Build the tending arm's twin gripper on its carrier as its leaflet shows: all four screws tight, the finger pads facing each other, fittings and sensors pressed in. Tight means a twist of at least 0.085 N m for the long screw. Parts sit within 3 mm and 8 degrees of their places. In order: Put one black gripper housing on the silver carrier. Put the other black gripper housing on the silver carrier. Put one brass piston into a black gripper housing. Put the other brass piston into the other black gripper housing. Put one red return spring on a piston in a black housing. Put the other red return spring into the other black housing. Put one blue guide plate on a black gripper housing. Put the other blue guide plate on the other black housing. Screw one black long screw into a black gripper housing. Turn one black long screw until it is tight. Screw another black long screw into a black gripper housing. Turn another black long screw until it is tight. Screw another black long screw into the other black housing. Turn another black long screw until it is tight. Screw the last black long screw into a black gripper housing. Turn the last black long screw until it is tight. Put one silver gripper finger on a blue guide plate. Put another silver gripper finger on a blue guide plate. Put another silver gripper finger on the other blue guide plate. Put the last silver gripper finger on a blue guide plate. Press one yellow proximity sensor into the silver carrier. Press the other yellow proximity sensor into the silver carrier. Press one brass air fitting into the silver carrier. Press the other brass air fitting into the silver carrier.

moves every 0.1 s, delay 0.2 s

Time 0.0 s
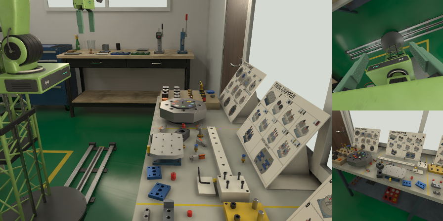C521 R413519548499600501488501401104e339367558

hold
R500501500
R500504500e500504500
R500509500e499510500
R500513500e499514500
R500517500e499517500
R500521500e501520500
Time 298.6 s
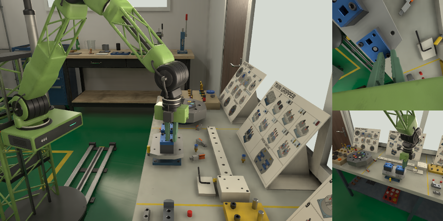C521 R504611456499600500600501492015e426477500

R500500500499460500500
R500501500500460500500
R500500500500462500500
R500500500500476500500
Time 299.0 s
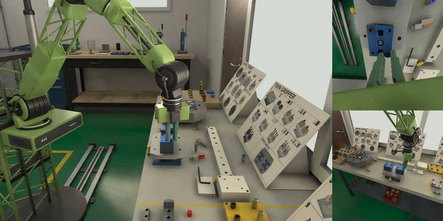C521 R504611456499600499586501551015e426477500

hold
hold
hold
R500500500500517500485
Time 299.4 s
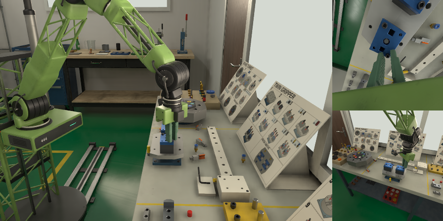C521 R503611456499600499573501568015e426477500

R500501499500535500500
R500501499500541500500
R500500500500541500500
R500501500500541500500
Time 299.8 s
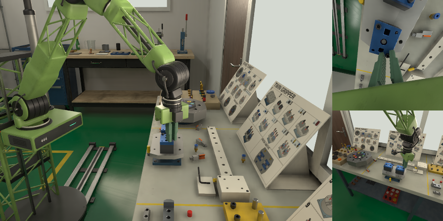C521 R504611456499600499592501540008e426477500

R500500500500541500500
R500500500500541500500
R500500500500541500500
R500500500500541500500
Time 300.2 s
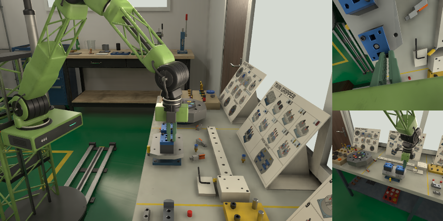C521 R505611456499600500598501478007e426477500

R500500500500541500500
R499500500500540500500
R499500500500540500500
R499500500500541500500
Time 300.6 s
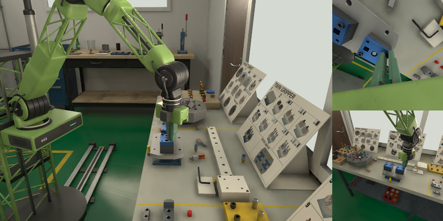C521 R506611456499600501560501420007e426477500

R499500500500541500500
R499500500500540500500
R499500500500539500500
R499500500500539500500
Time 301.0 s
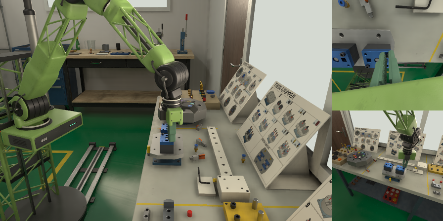C521 R506611455500600501510501401007e426477500

R499500500500539500500
R499500500500539500500
R499500500500539500500
R499500500500539500500
